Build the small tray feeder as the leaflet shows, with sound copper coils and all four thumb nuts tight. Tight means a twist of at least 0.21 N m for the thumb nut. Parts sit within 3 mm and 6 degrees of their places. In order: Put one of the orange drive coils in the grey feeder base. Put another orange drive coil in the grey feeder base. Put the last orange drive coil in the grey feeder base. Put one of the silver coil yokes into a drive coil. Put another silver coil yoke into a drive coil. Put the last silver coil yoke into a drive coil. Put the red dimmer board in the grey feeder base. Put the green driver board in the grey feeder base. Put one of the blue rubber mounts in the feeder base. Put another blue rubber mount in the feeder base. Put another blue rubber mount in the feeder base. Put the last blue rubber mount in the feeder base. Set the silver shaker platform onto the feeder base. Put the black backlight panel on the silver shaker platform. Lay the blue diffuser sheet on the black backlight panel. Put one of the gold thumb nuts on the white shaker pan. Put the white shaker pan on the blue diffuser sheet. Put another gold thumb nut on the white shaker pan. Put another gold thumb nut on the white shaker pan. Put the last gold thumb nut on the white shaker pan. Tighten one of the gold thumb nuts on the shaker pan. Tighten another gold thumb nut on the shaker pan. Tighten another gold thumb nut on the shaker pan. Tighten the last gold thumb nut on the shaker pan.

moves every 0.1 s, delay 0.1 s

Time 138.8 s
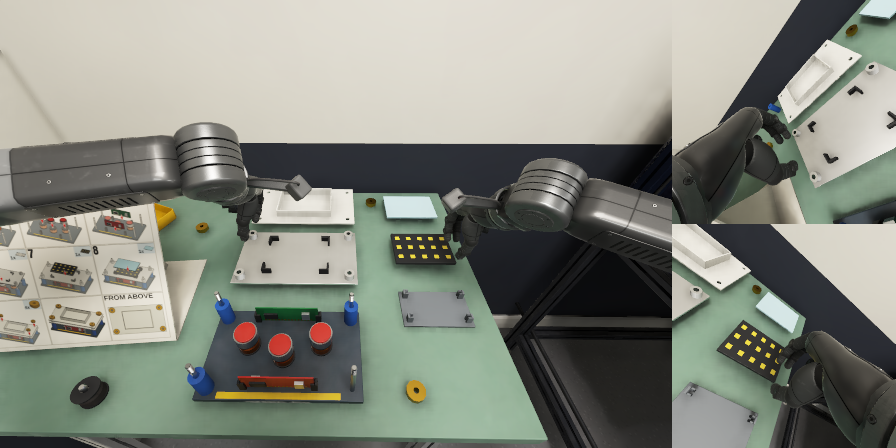C542 R559600347496600500501500600032t515523625i524570626m506570625r490541566l479539560e622553272 L457588347479598503499502400035t515479624i524428625m506429625r490460566l479461559e394537289 E501535

hold
hold
L495502513501492496500
L489505527502483491500
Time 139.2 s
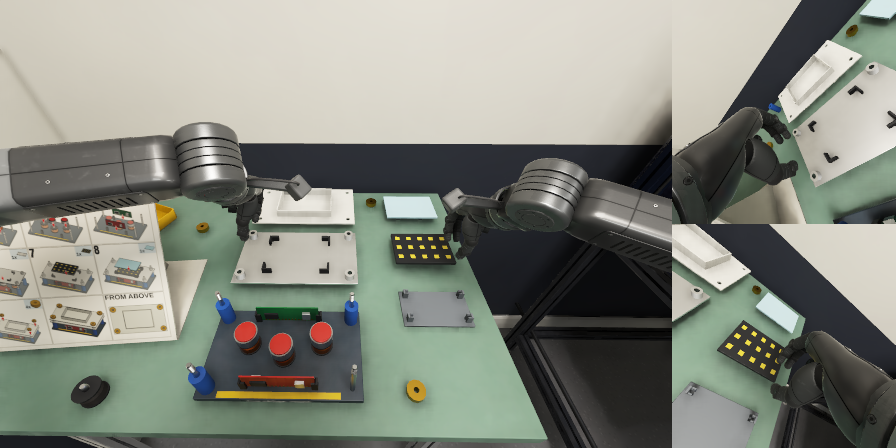C542 R559600347496600500501500600032t515523625i524570626m506570625r490541566l479539560e622553272 L457588349481598502503503400035t515479624i524428625m506429625r490460566l479461559e394537290 E501535

L484508540504476488500
L482510545506473487500
L482510547508471486500e511512510
L482510546510471487500e515511512
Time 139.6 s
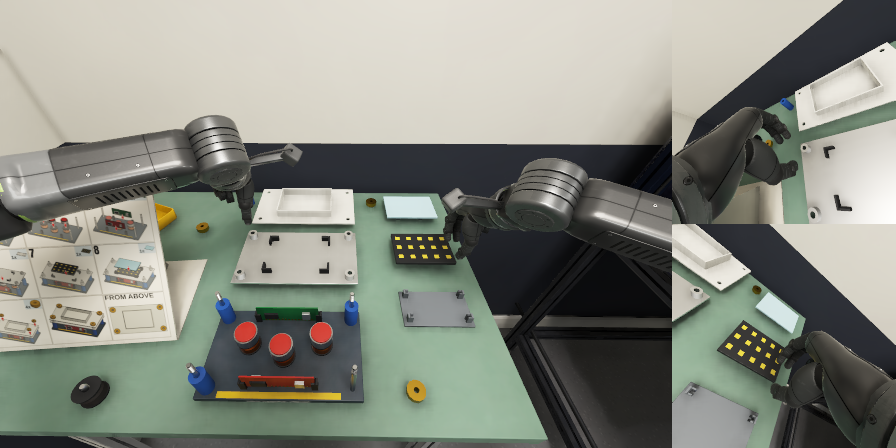C542 R559600347497600500501500600032t515523625i524570626m506570625r490541566l479539560e622553272 L450592367498600505540506409035t515479624i524428625m506429625r490460566l479461559e398543293 E501535

L482509546512470488500e518513513
L483510546513470489500e522516515
L484510546514471491500e528516517
L484512546514471492500e535516518
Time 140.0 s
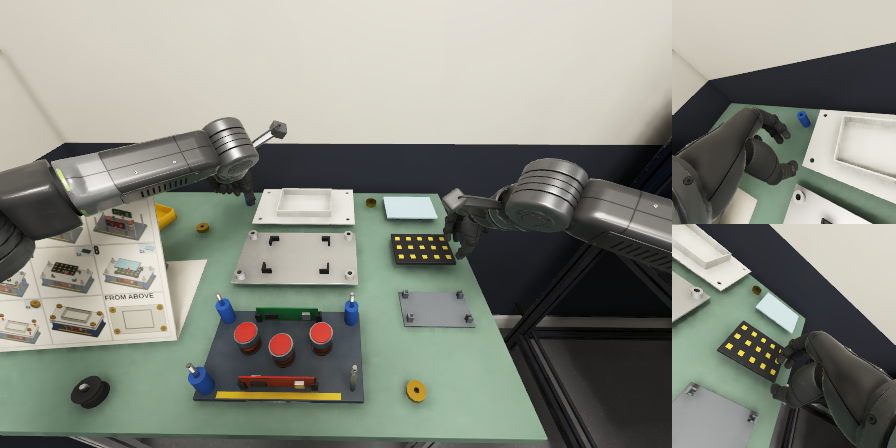C542 R559600347497600500501500600032t515523625i524570626m506570625r490541566l479539560e622553272 L444596385508598521571509431035t515479624i524428625m506429625r490460566l479461559e404547297 E501535

L484512546515470494500e544518519
L485513544516471495500e552519519
L490518533514476497500
L493518522511482499500
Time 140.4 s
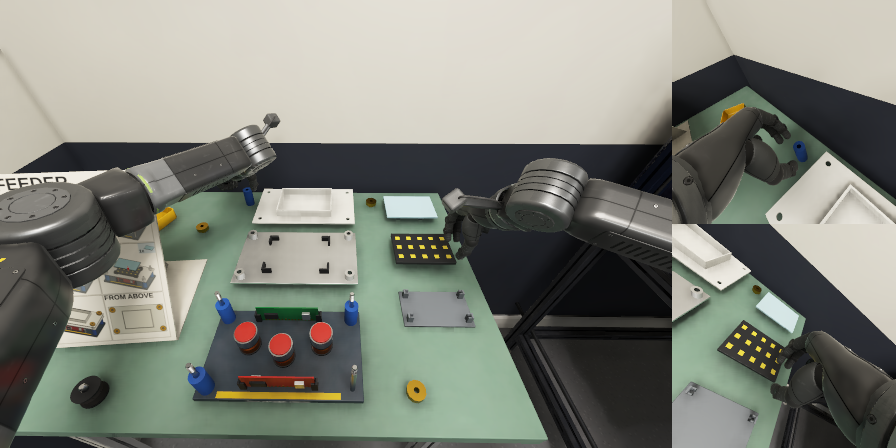C542 R559600347497600500501500600032t515523625i524570626m506570625r490541566l479539560e622553272 L437603406502590544595512471035t515479624i524428625m506428625r490460566l479461559e425556306 E501535

L497513510507490500500
L499503502503496500500
L499498499
hold
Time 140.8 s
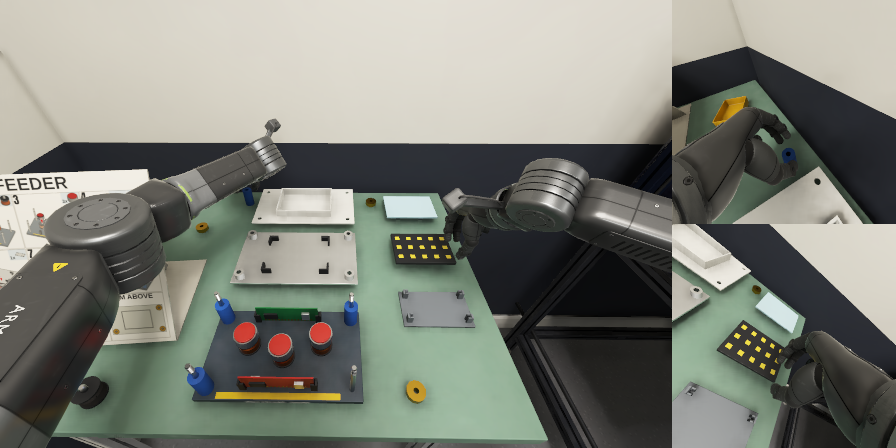C542 R559600347496600500501500600032t515523625i524570626m506570625r490541566l479539560e622553272 L436606409498587549597513481035t515479624i524428625m506429625r490460566l479461559e432559307 E501535

hold
L499513499t500495500i500504500m500504500
L498524499500500501500
L498523499i500504500m500504500
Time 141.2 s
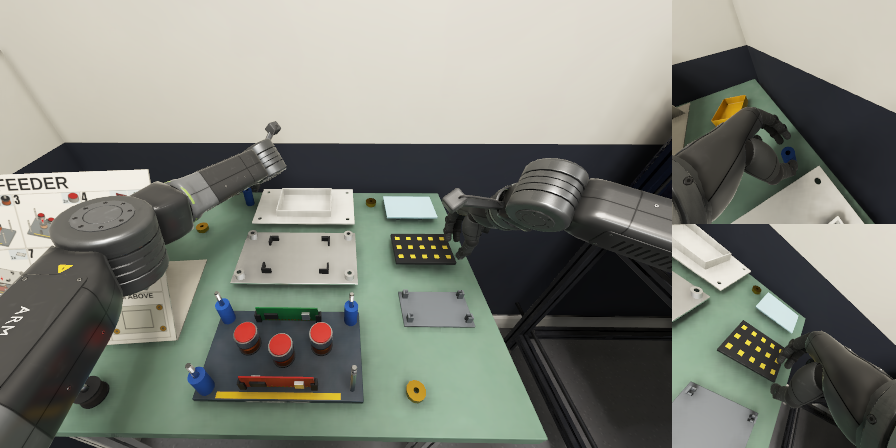C542 R559600347496600500501500600032t515523625i524570626m506570625r490541566l479539560e622553272 L436612409497587548597514481029t515475624i524431625m506431625r490460566l479461559e433562307 E501535

L500511499501500500500t500496500i500504500m500504500
L499503498t500496500i500504500m500504500
L499500498i500504500m500504500
Lt499496500i500505500m500504500
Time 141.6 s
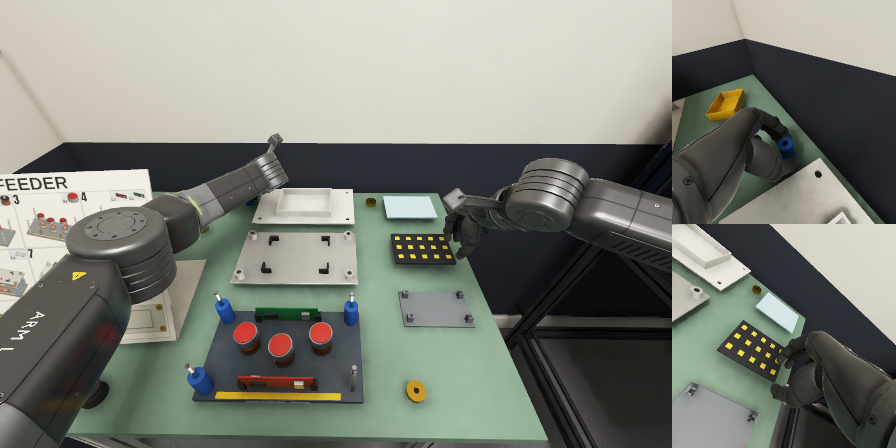C542 R559600347496600500501500600032t515523625i524570626m506570625r490541566l479539560e622553272 L436615409497587549597514481021t516472624i524435625m506435625r490460566l479461559e434564307 E501535

Lt499496500i500505500m500504500
Lt500501500i500505500m500502500
Lt500496498i500501499
Lt501489497i499503498m500504498r500500498l500500498
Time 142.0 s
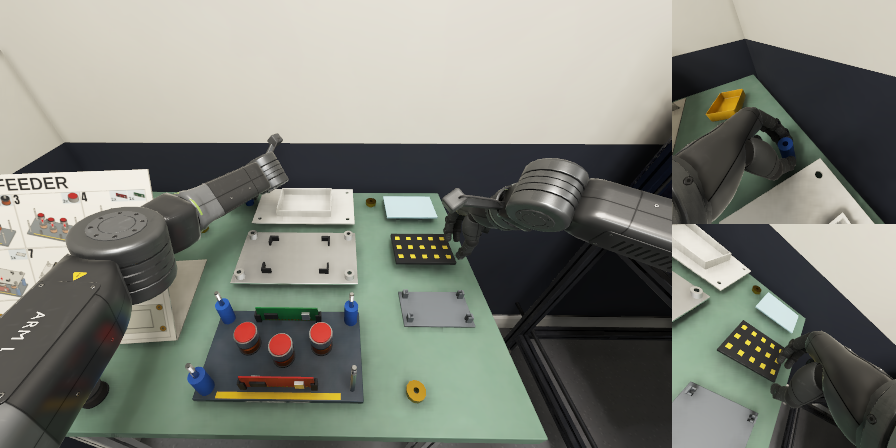C542 R559600347496600500501500600032t515523625i524570626m506570625r490541566l479539560e622553272 L436615409497587549597514481018t515472625i524439626m506438625r490460566l479461559e434564307 E501535

Lt502483495i499505498m499506497r500500497
Li499506498l501500497
L499493498i499507498m499507497r500500497
L499482498t501486496m500507497r500500497l501499497
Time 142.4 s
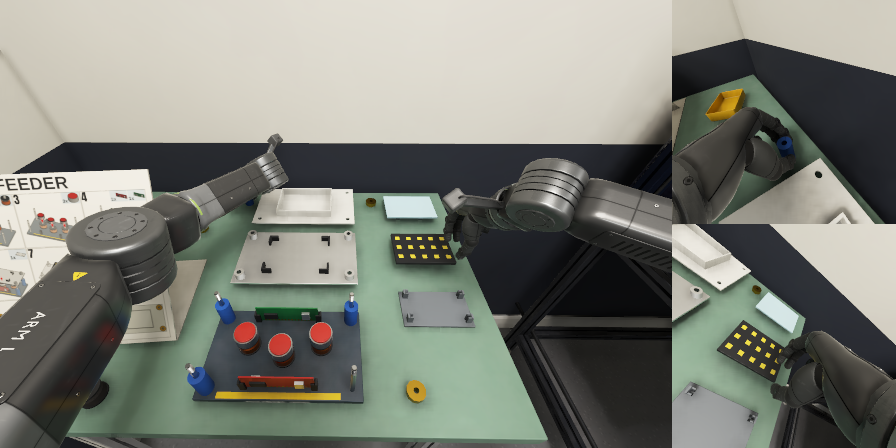C542 R559600347496600500501500600032t515523625i524570626m506570625r490541566l479539560e622553272 L436614409497587549597514481015t516468624i524439625m506438625r490460563l479461557e434564307 E501535

L500468494
L503458487r500500497l500500498e481475499
L506457476r500500497l500500498e472472495
L510463462
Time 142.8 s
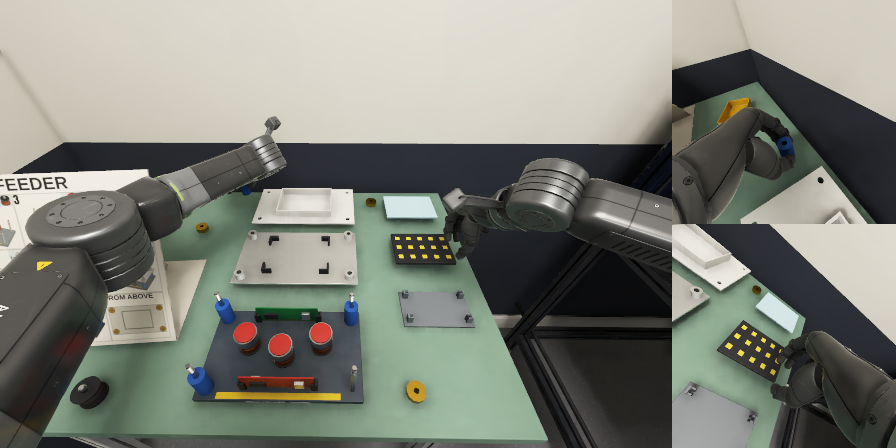C542 R559600347496600500501500600032t515523625i524570626m506570625r490541566l479539560e622553271 L438599404497587549597514481015t516468624i524439625m506438625r491460559l479460554e425555306 E501535

L512473454499505500500
L512481454499515500500r499499498l500499498
L512486454499523500500e449489477
L515487452500528500500e450489473
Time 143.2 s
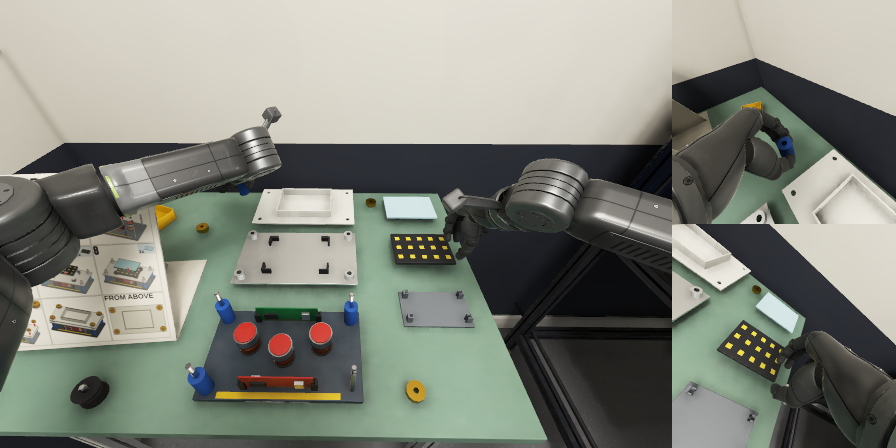C542 R559600347496600500501500600032t515523625i524570626m506570625r490541566l479539560e622553272 L444591386505587549592515464015t516468624i524439625m506438625r490459557l479459552e406549299 E501535

L520488449499531499500r500498499l500499499e454491471
L524488448499533499500e460495471
L526489448499534500500e464498471
L527490450500533500500e469498472
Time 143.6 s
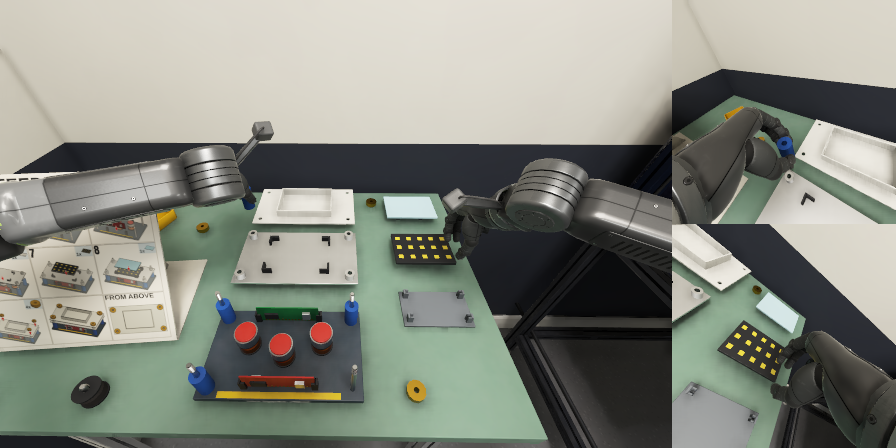C542 R559600347496600500501500600032t515523625i524570626m506570625r490541566l479539560e622553272 L454586365526587542567515427015t516468624i524439625m506438625r490458556l478458551e389546287 E501535

L528491451499533500500e474498474
L529490452499533500500e478497476
L530491452499534499500
L531491453500534499500
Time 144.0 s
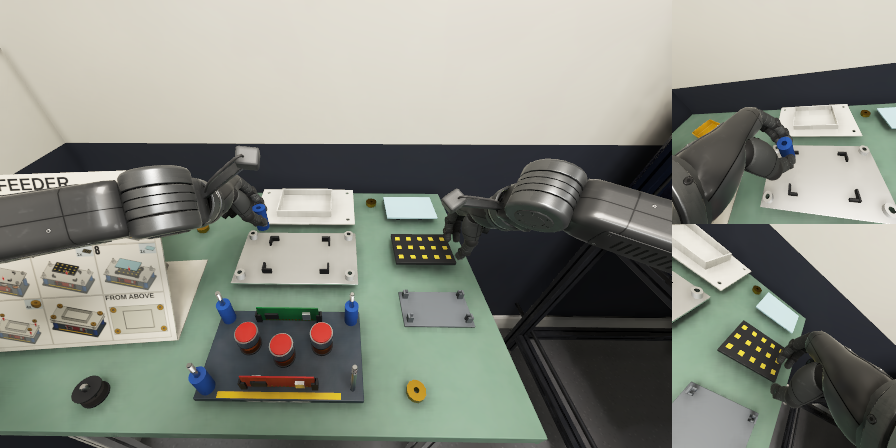C542 R559600347496600500501500600032t515523625i524570626m506570625r490541566l479539560e622553272 L465583347540588528533515407015t516468624i524439625m506438625r490458556l478458551e382545280 E501535

L531491453500534499500
L532491452500533500500
L532491453499533500500e496494494
L533491454499533499500e501492499
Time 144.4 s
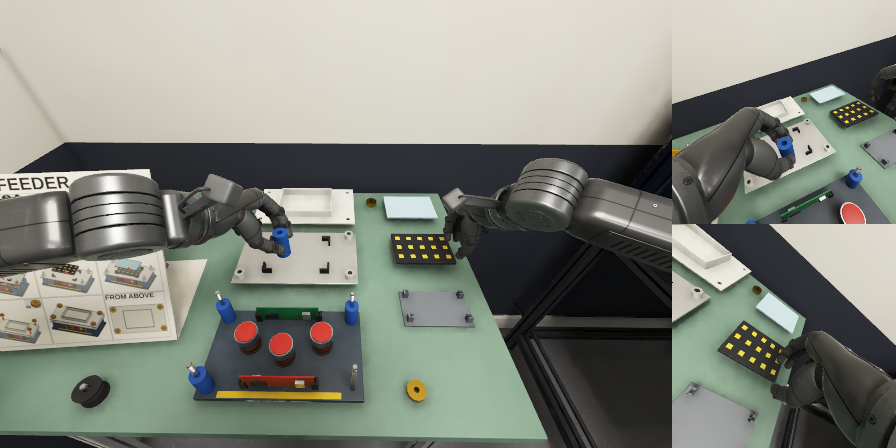C542 R559600347497600500501500600032t515523625i524570626m506570625r490541566l479539560e622553272 L479579325548588504482514403015t516468624i524439625m506438625r490458556l478458551e377545273 E501535

L534492453500534499500
L534492453500534499500
L534492454499533499500
L534493454499533499500
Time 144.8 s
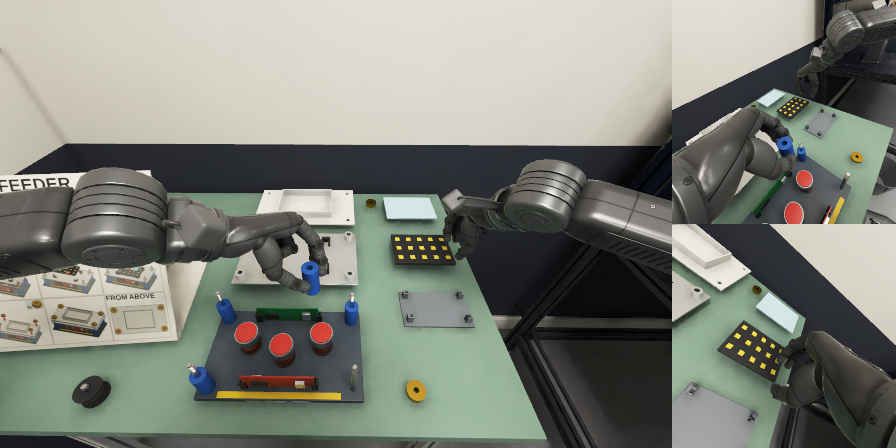C542 R559601347497600500501500600032t515523625i524570626m506570625r490541566l479539560e622553272 L491577308546588484444514418015t516468624i524439625m506438625r490458556l478458551e378543275 E501535

L533499455500533499500
L528515463500532499500
L521528473499529499500
L512533485499523499500e518526519
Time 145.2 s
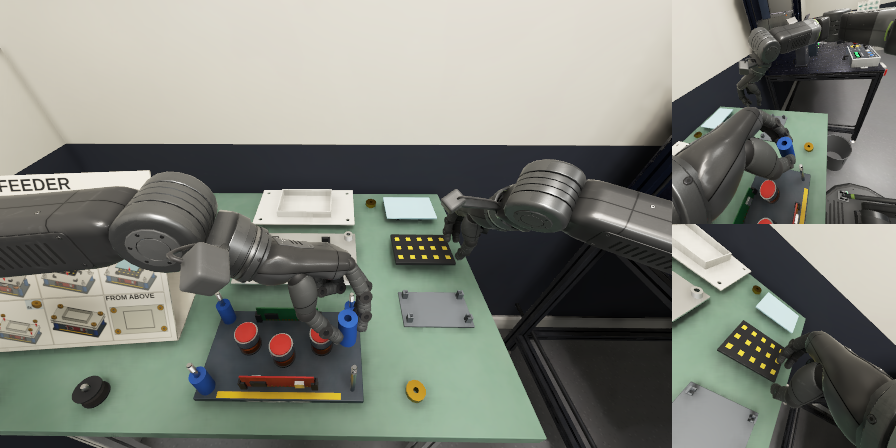C542 R559601347496600500501500600032t515523625i524570626m506570625r490541566l479539560e622553272 L504582290532587463412514455015t516468624i524439625m506438625r490458556l478458551e389548288 E501535

L505527494500515499500
L501515498500507500500
hold
hold
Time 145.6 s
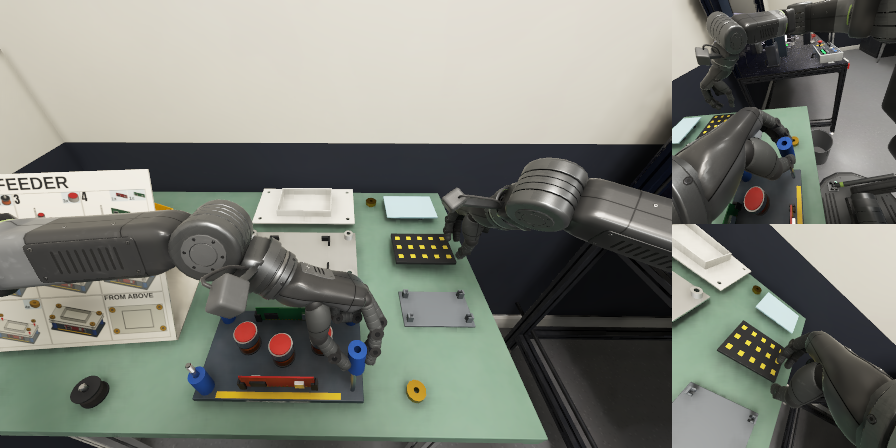C542 R559600347496600500501500600032t515523625i524570626m506570625r490541566l479539560e622553272 L505589288527587459406514468015t516468624i524439625m506438625r490458556l478458551e392553290 E501535

hold
hold
Lt500487496r500499500
L499499499
L498499499502500499500
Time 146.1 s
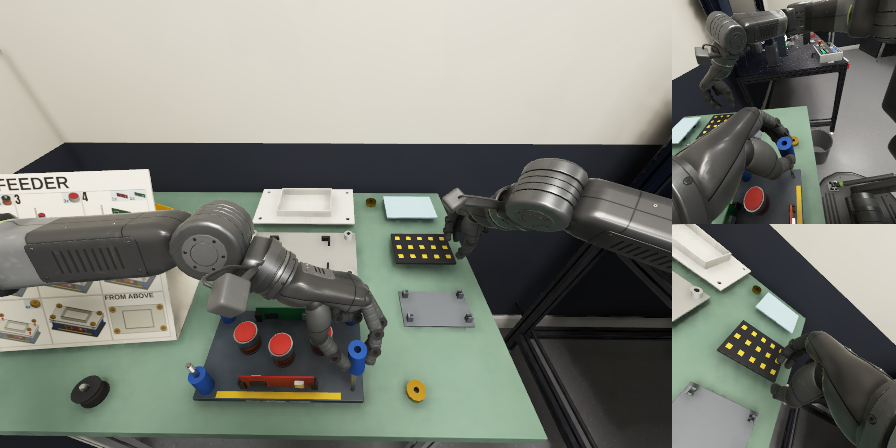C542 R559600347496600500501500600032t515523625i524570626m506570625r490541566l479539560e622553272 L505590288527587459406514468015t515468624i524439625m506438625r490457556l478458551e392553290 E501535

L497501499503500499500
L498505499
L499507499
L500505499
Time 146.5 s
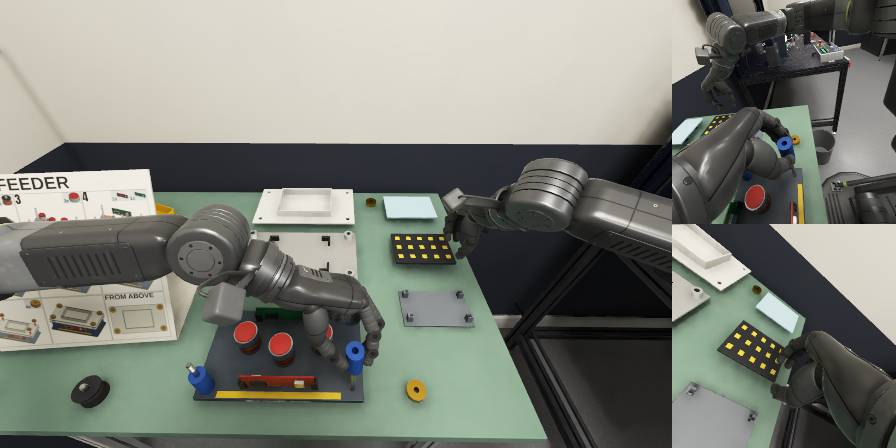C542 R559600347496600500501500600032t515523625i524570626m506570625r490541566l479539560e622553272 L505591288528588461406515468015t515468624i524439625m506438625r490457556l478458551e391554290 E501535

hold
hold
L499501499
L499512499
L499525499
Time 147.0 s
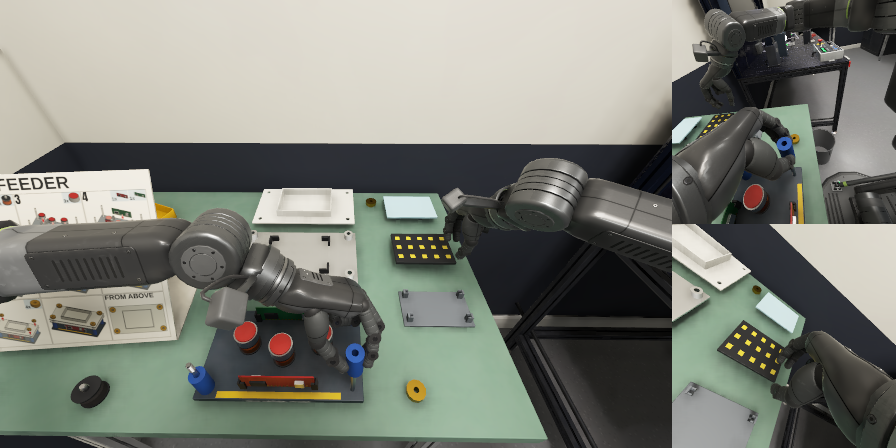C542 R559600347496600500501500600032t515523625i524570626m506570625r490541566l479539560e622553272 L505593288528588461406515468015t515469624i524439625m506438625r490457556l478458551e391556290 E501535

L499534499
L499536499
L499531499e500515499
L499524499e501510500
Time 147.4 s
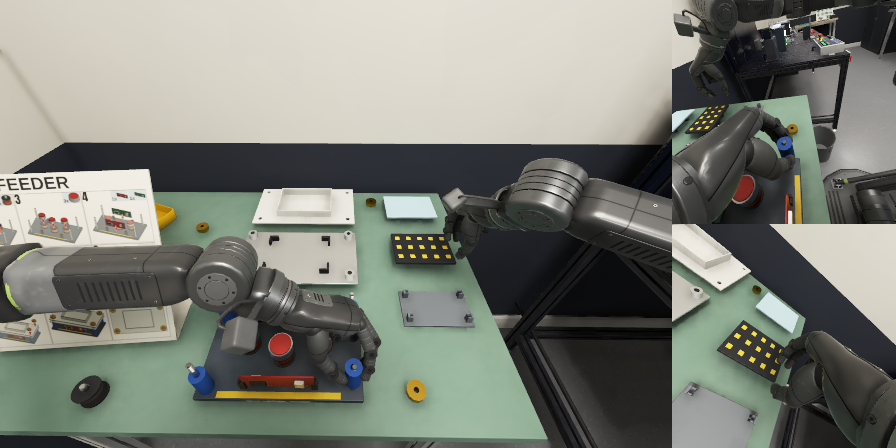C542 R559600347496600500501500600032t515523625i524570626m506570625r490541566l479539560e622553272 L505607288528588461406515468016t515469624i524439625m506438625r490457556l478458551e391563289 E501535

L499513499e501505500
hold
hold
hold
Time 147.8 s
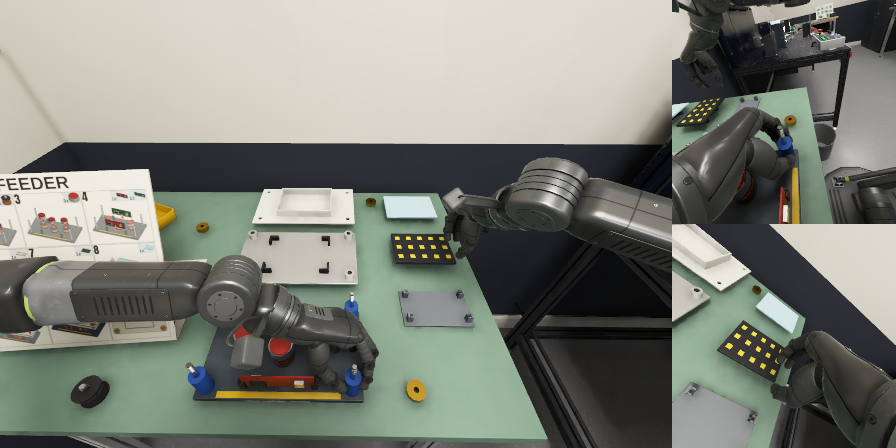C542 R559600347496600500501500600032t515523625i524570626m506570625r490541566l479539560e622553272 L505611288528588461406515468016t515469624i524439625m506438625r490457556l478458551e392565289 E501535

hold
R487499498500487500500t500501500i499499500m500499500 Lt500493498i499504499m500504498
R475499496500474499500 L499499500t499500500i500501500m500501500
R470499495501468499500 Lt500501500i500499500m500499500
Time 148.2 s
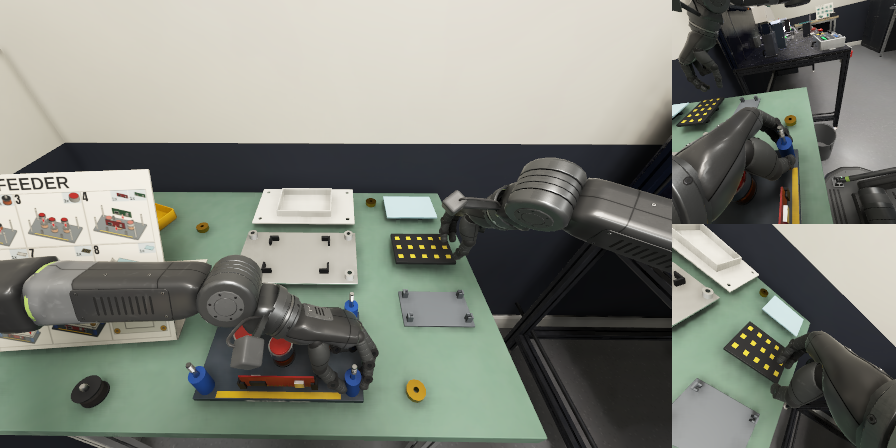C542 R554600347497600499483500599031t515524624i524570626m506569625r490541566l479539560e622554273 L505611288528588461406515468017t515469624i524438625m506437625r490457556l478458551e391565289 E501535

R469499495501467500500 L499496499t500501500i500498500m500498500
R469500495500467500500 L499485499t500502500i500498500m500498500
R469500494500467500500e490500513 L500471499501499500500t500503500i500497500m500497500
R470499494501467500500 L499459500502490501500t500506500i500494500m500495500r500502503l500501503
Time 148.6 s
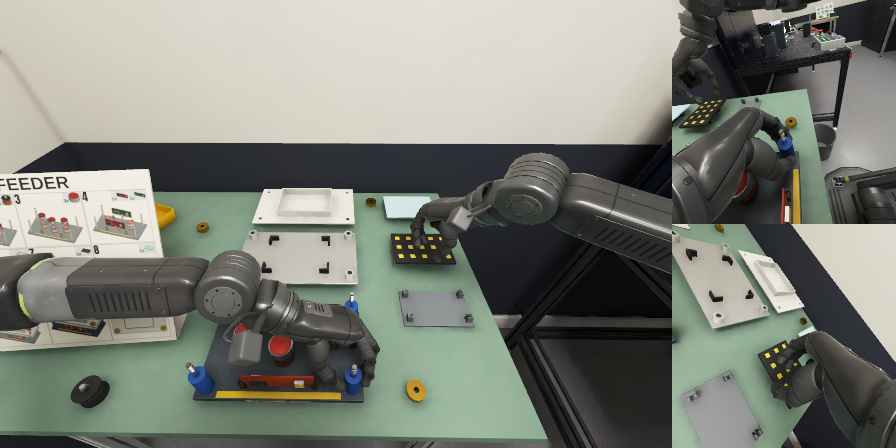C542 R542601344498600498440501580030t515524624i523569626m506569625r490541566l479539560e618554277 L505606288528588462407515468022t515472624i524436625m506435625r490457556l478458551e391561289 E501535

R470499495501467500500 L496454501503479502500t500502500i500497500m500498500r500503504
R469500494501466500500 L489456511504472503500t500502500i500497500m500498500r500503505l501502506
R469500494501467500500 L481466522504469504500r500501505l500501504
R470500495501467500500 L475480532503468505500r500500504l500500503
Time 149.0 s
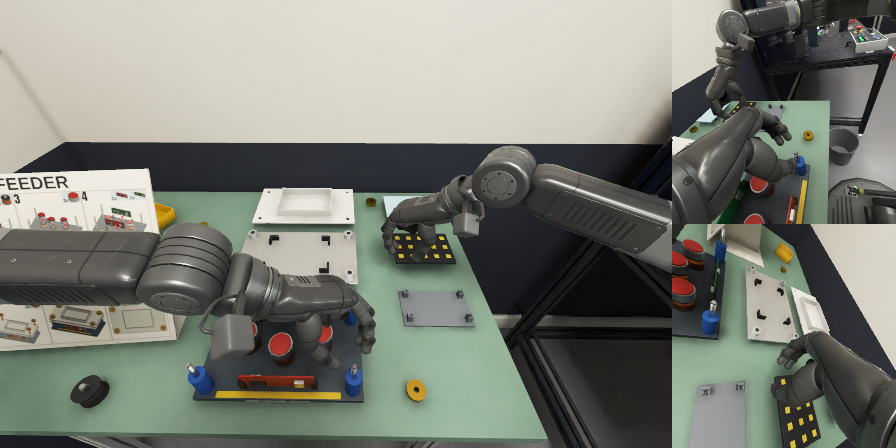C542 R529601342499600499410500544030t515524624i523569626m506569625r490541566l479539560e611557285 L501589294534591478423514438029t515475624i524431625m506431625r490460562l479460556e386548285 E501535

R470500496501466500500 L472491537502468506500r500499503l500500502e489488488
R470500495501467500500 L472498539501468506500r500500502e494490493
R470501495501467500500 L472500539501468506500r500500502
R470502494501466500500 L472501540501468506500l500500501
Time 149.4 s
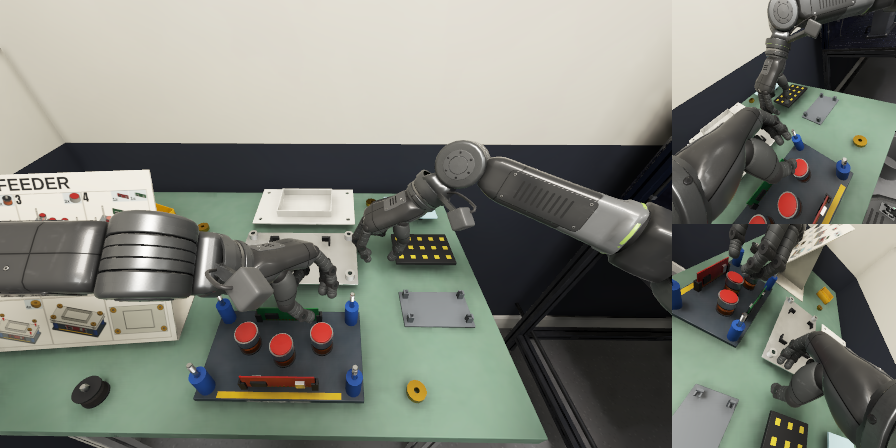C542 R517602341500600499400500497030t515524624i523569626m506569625r490541566l479539560e599560295 L489588310533594496457511410029t515475624i524431625m506431625r490460565l478460558e383544281 E501535

R471505495500467500500e459504522 L473501540500468507500
R475509496501470500500 L473501540499468507500
R482513496501475500500 L473502539498469507500l501500501
R491509497501484500500 L473502540498468506500l501501501e517492514
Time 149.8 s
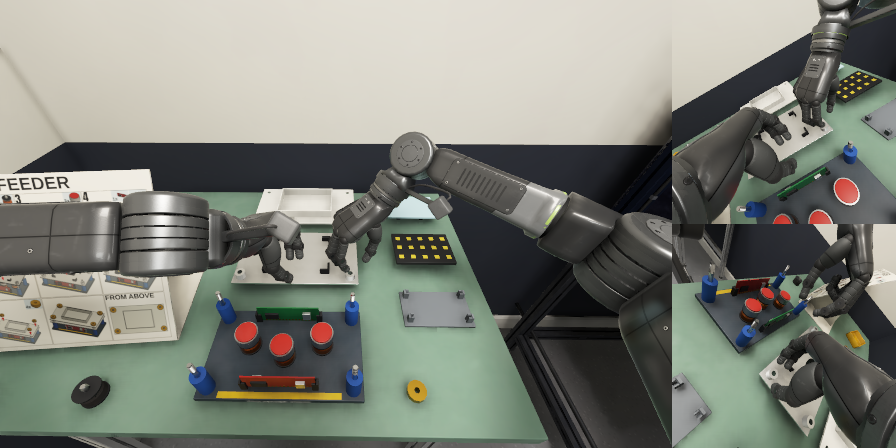C542 R507605339500600500410500455030t515524624i523569626m506569625r490541566l479539560e584563302 L477588328524597508500508400029t515475624i524431625m506431625r490460566l478460559e387542284 E501535

R497503498 L474501540497468506500e521491516
L475501540496468506500e522492517
L474502540495468506500e525494518
L473502541495468505500e526497518
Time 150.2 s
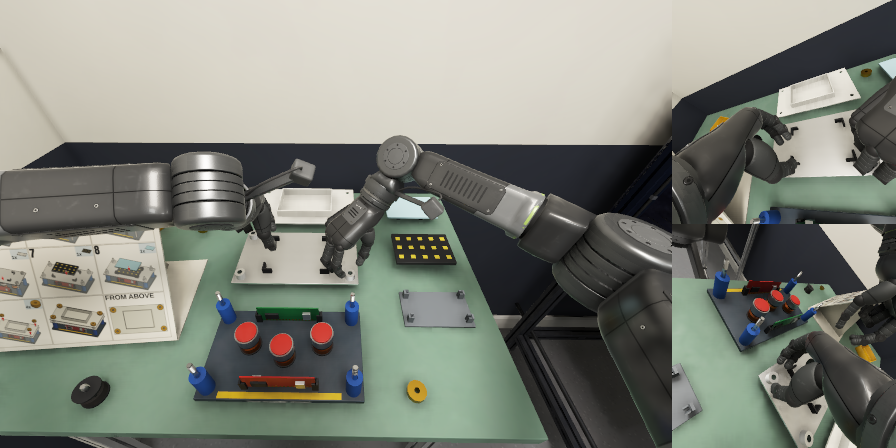C542 R506606339500600500413500450030t515524624i523569626m506569625r490541566l479539560e582563302 L467588343514598512539505408029t515475624i524431625m506431625r490460566l479461560e393539289 E501535

L473502541495469505500e528498518
L473505541495469504500e529501518
L475510538494469503500
L480523531494469502500
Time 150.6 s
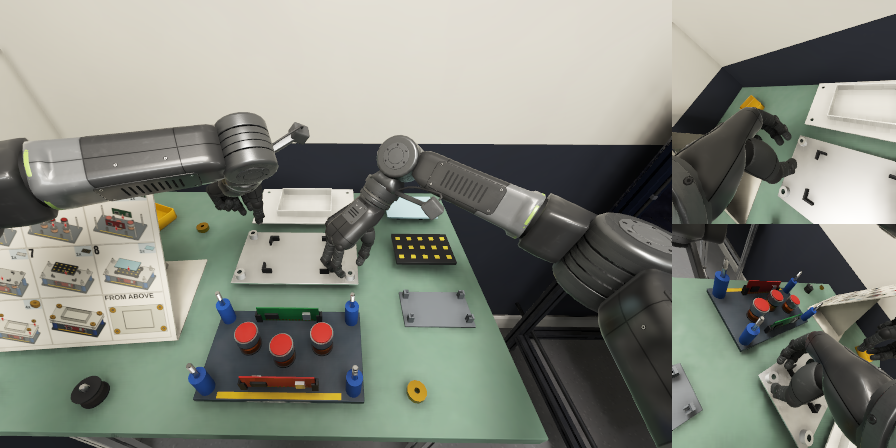C542 R506606339500600500413500451030t515524624i523569626m506569625r490541566l479539560e582563302 L455590360504600508575503434029t515475624i524431625m506431625r490460566l479461560e404538296 E501535

L486534522494470502500
L493538512495475501500
L498532503497481501500
L500518499499490501500
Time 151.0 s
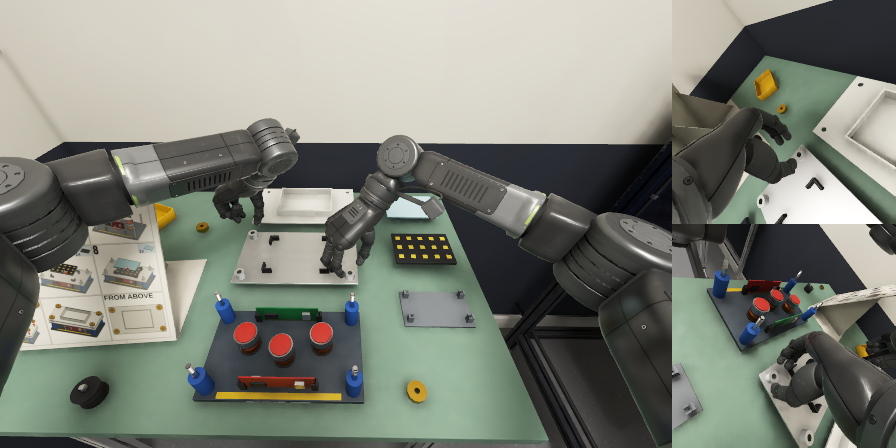C542 R506606338500600500413500451030t515524624i523569626m506569625r490541566l479539560e582563302 L449604368500600500595500470029t515475624i524431625m506431625r490460566l479461560e418548303 E501535

L501506498
hold
hold
hold
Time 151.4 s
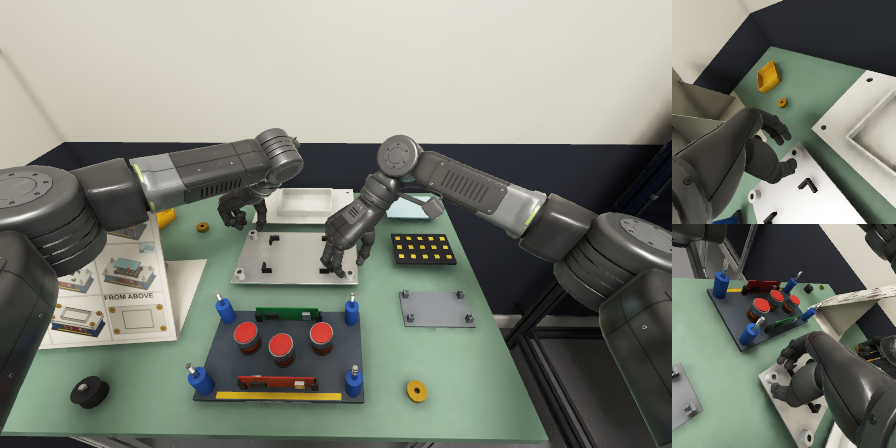C542 R506606339500600500413500451030t515524624i523569626m506569625r490541566l479539560e582563302 L450606368500600500596501473029t515475624i524431625m506431625r490460566l479461560e420549304 E501535

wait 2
R501499499
L501498499
hold
R501499499
L500499499
hold
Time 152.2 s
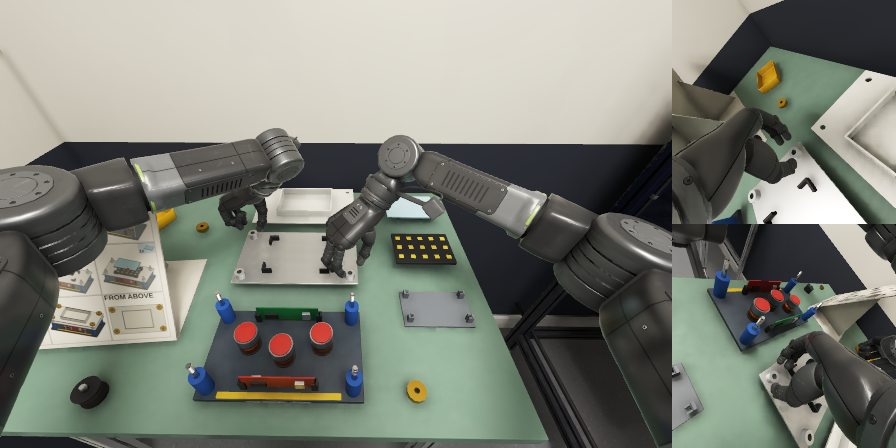C542 R506606339500600500413500451030t515524624i523569626m506569625r490541566l479539560e582563302 L450606368500600500596501473029t515475624i524431625m506431625r490460566l479461560e420549304 E501535

R500504499t500505500i500495500m500495500 L500504499t500496500i500505500m500505500
R501512499 L499513499e502505501
R501516499t500505500i500494500m500495500 L499517500t500496500i500505500m500505500e503506501
R501512500t500505500i500494500m500495500 L500513500t500496500i500505500m500505500
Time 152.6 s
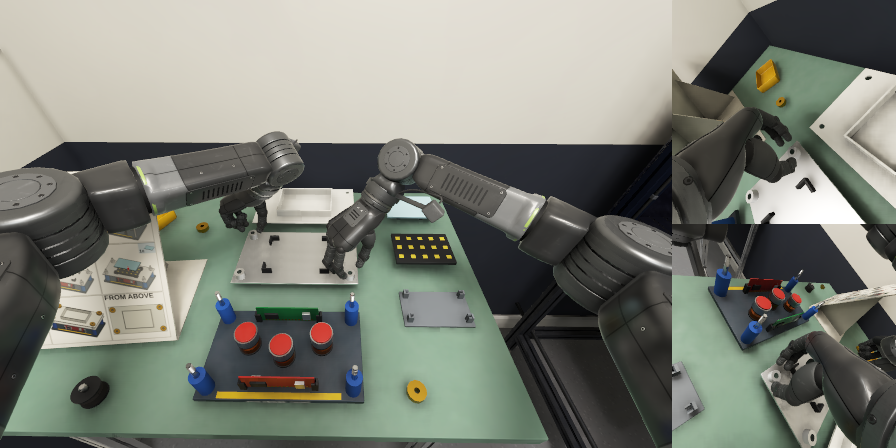C542 R506610339500600500413500451022t515528625i523565626m506565625r490541566l479539560e582565302 L449610368499600500596501473022t515472624i524435625m506435625r490460566l479461560e420550304 E501535

R500507499t500504500i500494500m500495500 L501506499i500505500m500505500
Rt500504500i500494500m500495500 Lt500497500i500505500m500505500
Rt500505500i500500499m501500500 Lt500501500i500505500m500505500
Rt500506499i500497499m500498499 Li500506500m500500499
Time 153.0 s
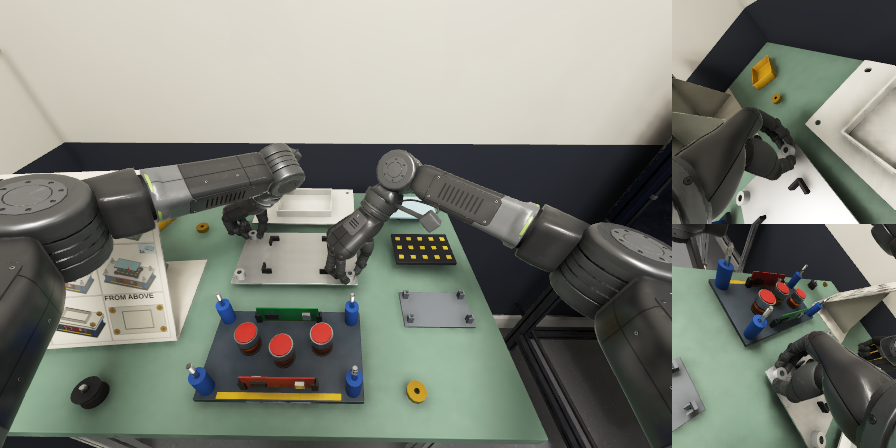C542 R506613339500600500413500451014t515531625i524560626m506560626r490541566l479539560e582566302 L450613368500600500596501473014t515470624i524440626m506440626r490460566l479461560e421551305 E501535

Rt501514495i499493497m500494497r500500498l500500498 L500499499t500492498i499504498m500503498l500500499
Rt502521491i498488496m499489495r500500497l501500497 Lt501483495i498507497m500507496r500500497l500500498
Rt502522491i498488496 Lt502480494i497508496m499509496l501500497
Ri498488496m500489495r500500497l501501497 Lt502486495i498507497m499507497r500500497
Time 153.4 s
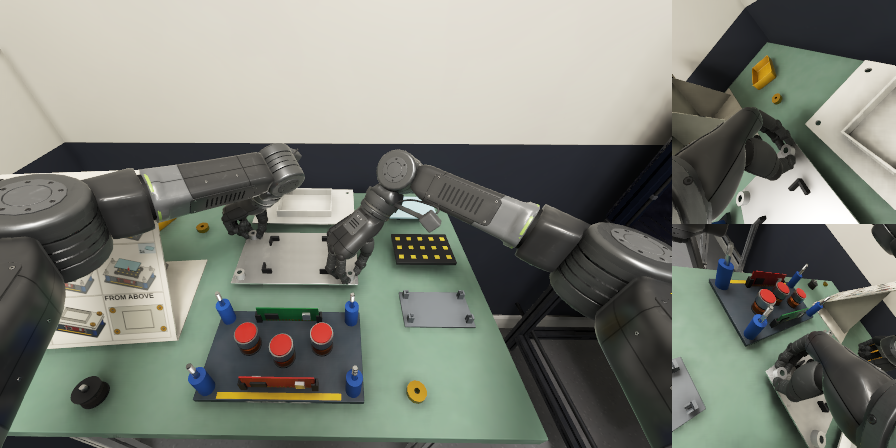C542 R506613339500600500413500451011t516534624i524559625m506560625r490541564l479539558e582566302 L450613368500600500596500473011t515468624i524442625m507441625r490460564l479461558e420551304 E501535

Rr500500497 Lt502486496m499508497r500500497l501499497
Rl500500498 Lr500500497
Rr500500497l500500498 Lr500500497l500500498
Lm500507497r500500497l500500498
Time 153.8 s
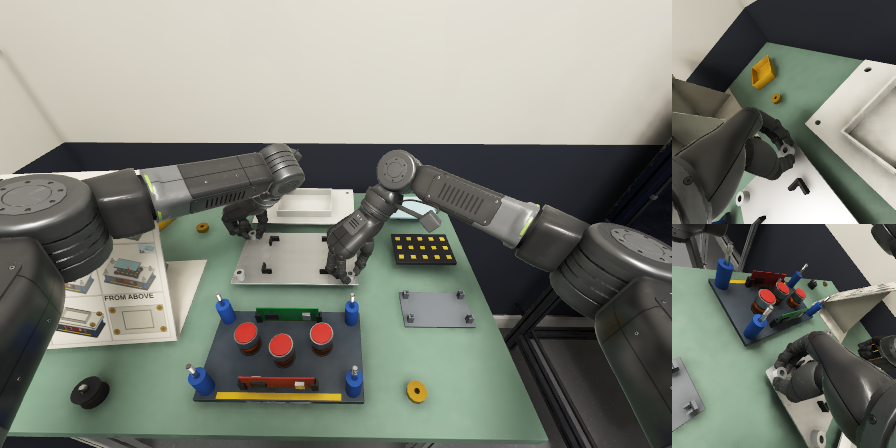C542 R506613339500600500413500451010t516534624i524559625m506559625r490540561l479539555e582566301 L450613368500600500596500473011t514468624i524443625m506442625r491460561l479460555e420551304 E501535

Rr500501497l500501498
L499498499t502485495r499499497l500499498
hold
Rr499501498l500501498 Lt502483495m500508497l500499498
L500498499500499500500t503481494i499508497m500509496r500499499l500499499
L500497499t503479492i498509496m500510495
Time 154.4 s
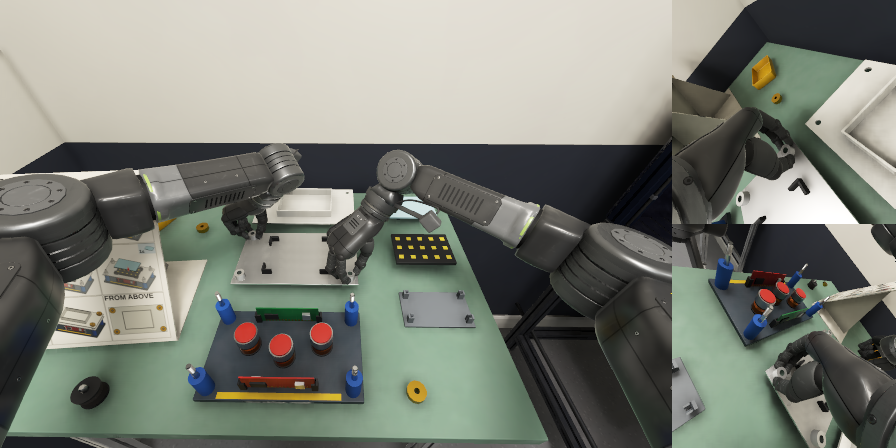C542 R506613339500600500413500451010t516534624i524559625m506559625r490542557l479541552e582566301 L449613368500600500596500473011t514468624i524443625m506442625r490459557l479459552e420551304 E501535

R501496499 L500496499i498509497r500498499l500499499
R501493499 L500492499
R500486499 L500485499
R500478498 L500477499
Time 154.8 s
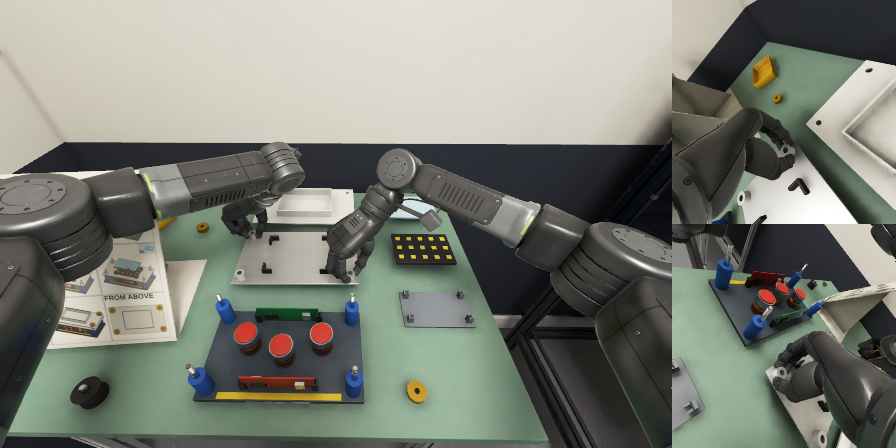C542 R506612339500600500413500451010t516534624i525559625m506560625r490542556l478541551e582566301 L450612368500600500596500473010t514468624i524443625m506442625r490458556l478458551e420551304 E501535

R500466496 L500466496
R500458492e502478501 L500458492e496477496
R500458481e508478499 L500458482e491467492
R500464469e514483495 L500463470e488460488
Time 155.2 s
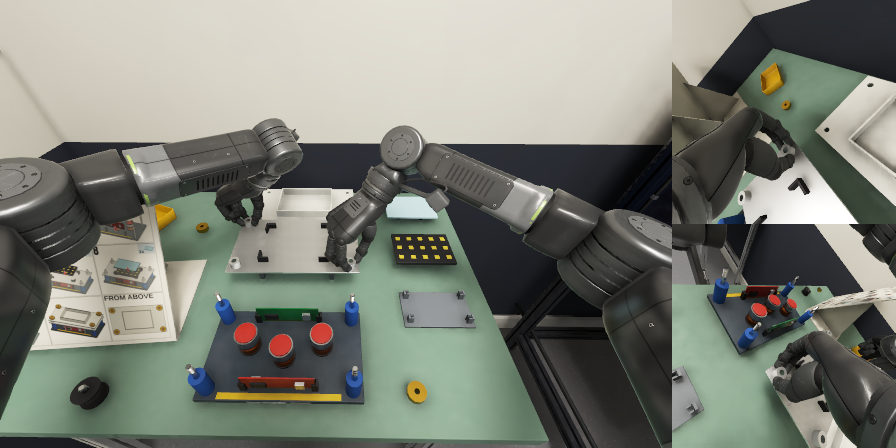C542 R506598337500600501413500451010t516534624i525559625m507559625r490542556l478541551e584558301 L450597366500600500596500473010t514467624i524443625m506442625r490457556l478458551e418541302 E501535

R500476459e518492493 L500475460e485460484
R500484455e520495491 L499484455500500500500e486460482
R500493453e519499491 L499493452e488465481
R500494452e518498491 L499494451e486473483
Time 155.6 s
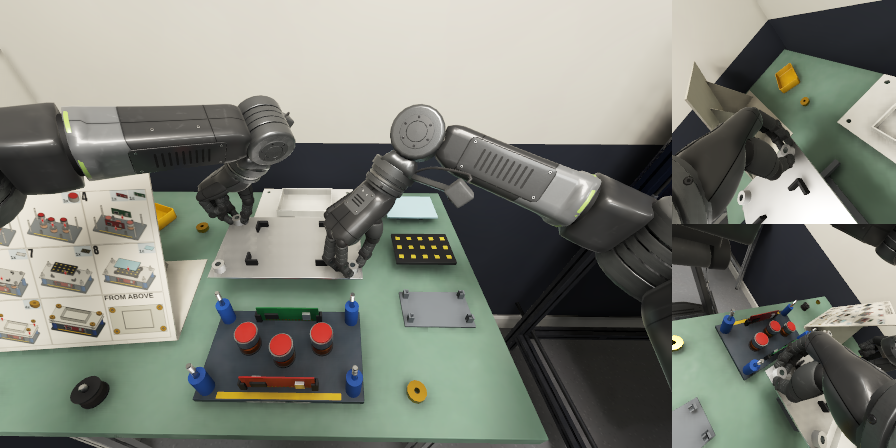C542 R506589320500600501413500451010t516534624i525559625m506560625r490542556l478541551e592555298 L449589350499600501596501473010t514468624i524443625m506442625r490457556l478458551e412524295 E501535

R500495451e516499491 L499495451e488479484
R500495451e514498492 L499495451e490479484
R500497452e512498493 L499496452e491484485
R500500455e510498494 L499500454e491492489
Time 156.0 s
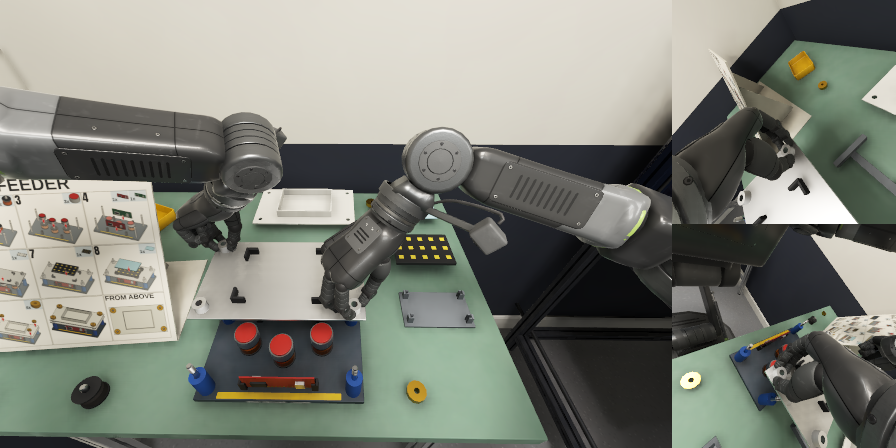C542 R506588301500600501413500451010t516534624i525559625m506560625r490542556l478541551e599554295 L449587330500600501596501473010t514468624i524443625m506442625r490457556l478458551e407516288 E501535

R500506464e507502495 L499506464e493499494
R500511476e505505497 L500511477e497502500
R501509488e503505498 L500509489
Re502502499 L500503496
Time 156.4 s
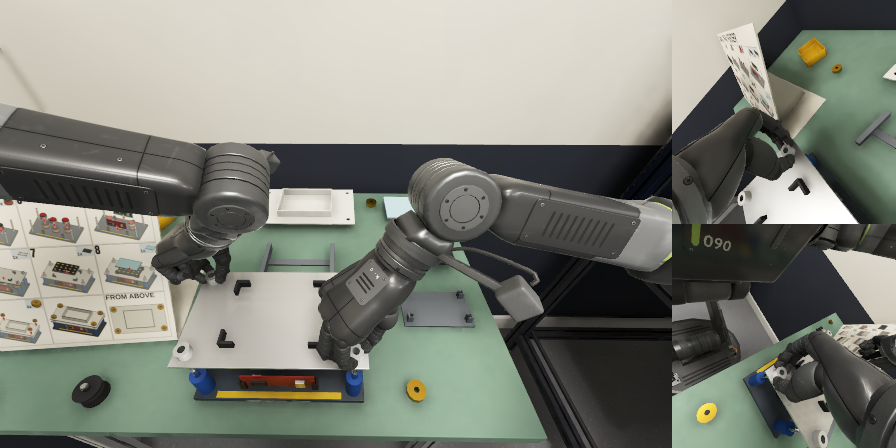C542 R506591288500600501413500451010t516534624i525559626m506560625r490542556l478541551e601555294 L449590318500600501596501473010t514468624i524443625m506442625r490457556l478458551e405516287 E501535

hold
R500499499
Ri497487495r500501499l500501500
R500501500498500500500 L499502500499500500500
R500505502497499501500 L499507501497500501500
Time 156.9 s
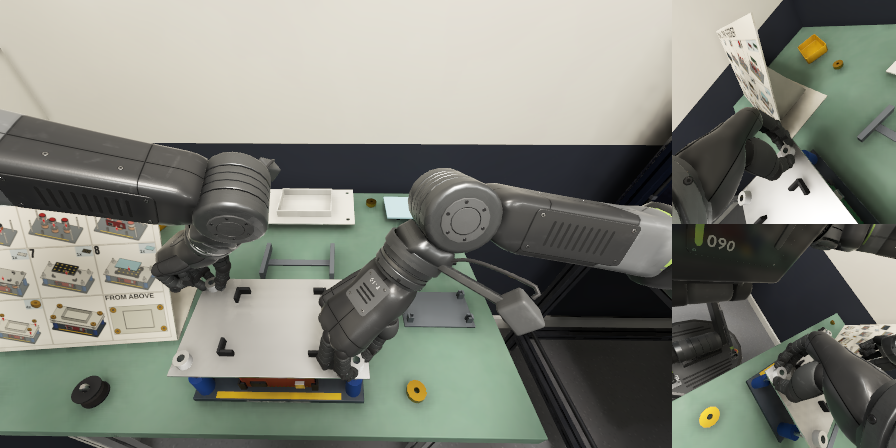C542 R506591288500600501413500451010t516534624i525559625m506560625r490542556l478541551e601555293 L449591317500600500596501473010t514468624i524443625m506442625r490457556l478458551e405516287 E501535

R500508502497499501500 L499510502496500501500i499507497m499511494
R501509501 L500509501
R501506500499500500500 L500506500
L500502499
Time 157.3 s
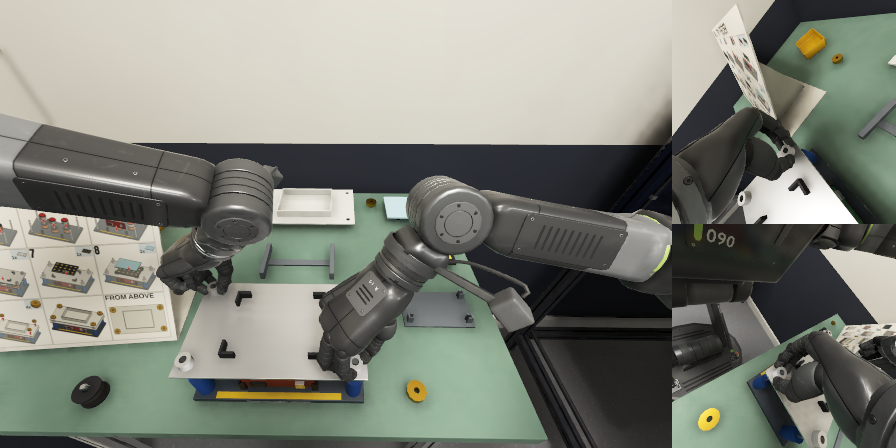C542 R506595288498600497413497451010t516534624i525559625m506560625r490543556l478542551e601558293 L449595317499600496596500473010t514468624i524444625m506442624r490457556l478458551e406518289 E501535

hold
hold
R500509500 L500508500
R500517500 L500517500
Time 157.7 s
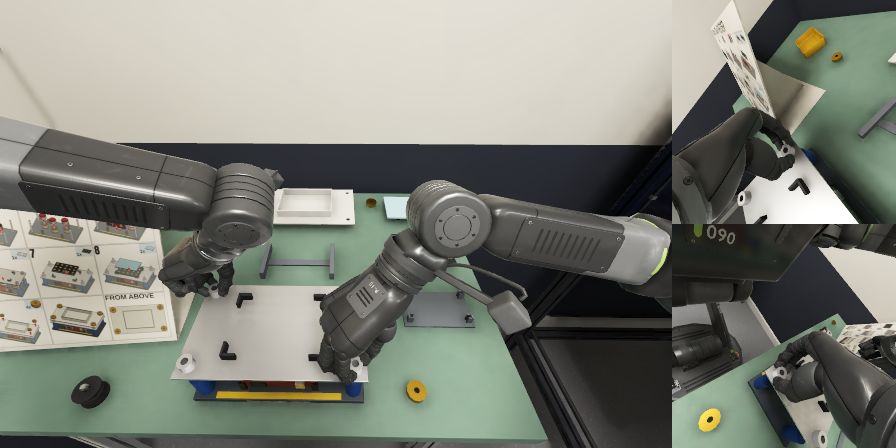C542 R506595288498600497413497451010t516534624i525559625m506560625r490543556l478542551e601559293 L449595317499600496596500473010t514468624i524444625m505442624r490457556l478458551e406519289 E501535

R501520500 L500520500
R501515500 L500515500
R501509499 L500508499
hold
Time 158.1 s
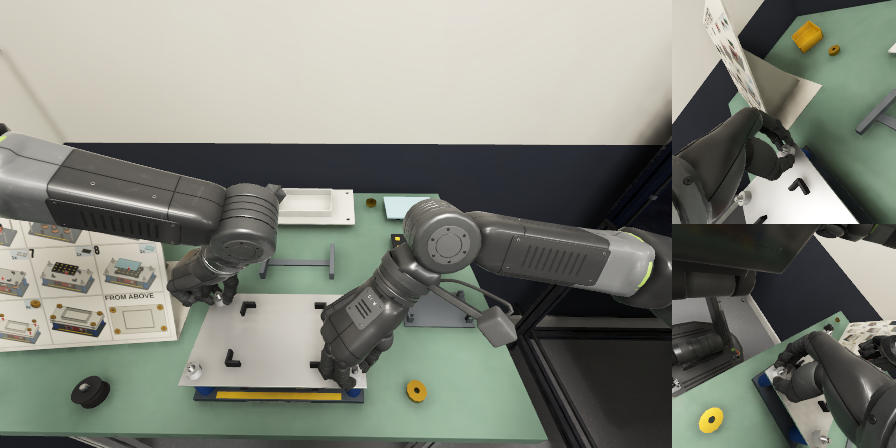C542 R506602288498600497413497451010t516534624i525559625m506560625r490543556l478542551e601563292 L449602317499600496596500473010t514468624i524444625m505442624r490457556l478458551e406522292 E501535

hold
R500499499t500516494i497489496m499492496 Lt503483494i498505498m500508496
Rt500506498i499496499m500497499 Lt501493499i499502500m500503499
Rt500499500i500501500m500501500 Lt500501500i500499500m500499500
R500496500500500500500 L499496499t500501500m500499500
